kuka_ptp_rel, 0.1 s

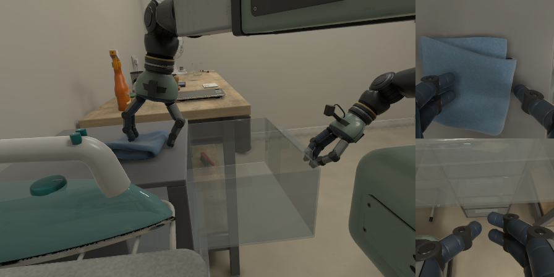R joints -13 71 126 48 -67 -5, 550 120 788, 0 70 -71, 100 0 0, 7, tips 0 -12 145, 12 11 147, -12 11 147. L joints 32 90 123 -11 -81 50, 517 522 907, 4 25 -97, -14 -96 -25, 70, tips 0 44 145, 12 -43 147, -12 -43 147. Torso joints 634. Camera -23 417 1092, 94 -4 -35, -7 -99 -8

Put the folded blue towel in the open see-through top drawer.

R: GRIP(6.9)
L: PTP_REL {A1 -0.09, A2 -0.01, A3 0.2, A4 -0.02, A5 0.00, A6 0.09}
L: GRIP(59.9)
